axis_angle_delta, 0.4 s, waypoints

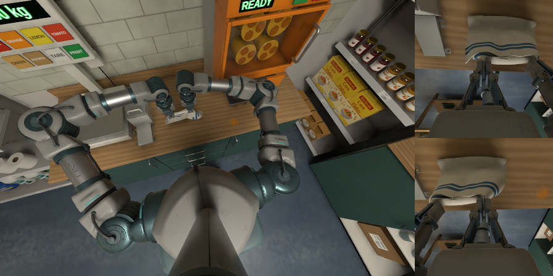R 462 -37 182, 9 1 -100, 0 -100 -1, 2. L 456 66 182, 8 0 -100, 0 -100 0, 2. Base. Head -16 69. Camera 52 -15 809, 34 -10 -93, -27 -96 0

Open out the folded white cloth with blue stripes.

right position: -7.3 0.3 12.7; rotation: -0.04 -1.00 -0.05 5.2; gripper: 0.5
left position: -7.0 0.2 12.8; rotation: 0.07 -1.00 0.01 5.4; gripper: 0.5
base: 0.0 0.0 0.0
